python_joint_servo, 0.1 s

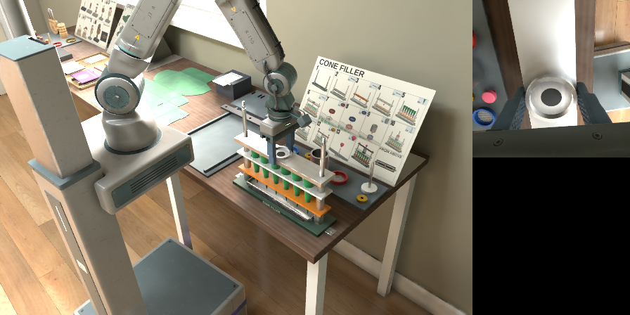R joints 46 30 -14 122 14 30 25, 282 -359 172, 0 0 -100, -99 11 0, 58. Torso joints 540. Base. Camera -469 -913 832, 59 57 -58, 66 -75 -7
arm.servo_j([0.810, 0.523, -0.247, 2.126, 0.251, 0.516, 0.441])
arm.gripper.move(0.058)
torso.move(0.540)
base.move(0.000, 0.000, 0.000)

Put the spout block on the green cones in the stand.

arm.servo_j([0.804, 0.528, -0.252, 2.119, 0.246, 0.527, 0.448])
arm.gripper.move(0.073)
